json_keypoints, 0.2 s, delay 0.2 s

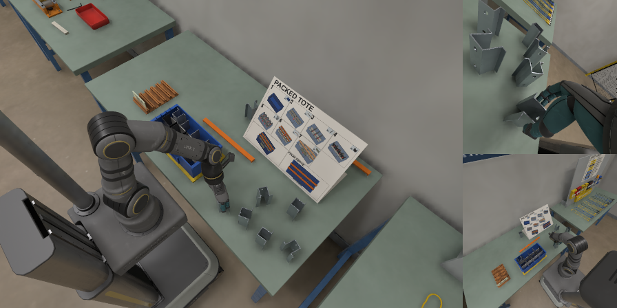R 303 -137 87, 6 16 -98, -37 -91 -17, 47, tips 12 10 104, 18 69 105, 3 69 105. Base. Camera 61 -450 1031, 36 39 -85, 74 -67 0
{"arm": {"points": [295.2, -156.4, 204.8, 315.5, -106.7, 92.4, 290.5, -167.6, 80.8], "thumb": [12.4, 9.8, 104.3], "index": [18.0, 69.4, 105.3], "middle": [3.5, 69.1, 105.1]}, "base": [0.0, 0.0, 0.000]}

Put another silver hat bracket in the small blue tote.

{"arm": {"points": [295.3, -156.4, 204.8, 313.0, -113.0, 91.2, 293.1, -161.4, 82.0], "thumb": [12.4, 16.7, 104.3], "index": [18.0, 61.5, 105.3], "middle": [3.5, 61.4, 105.1]}, "base": [0.0, -0.2, 0.000]}
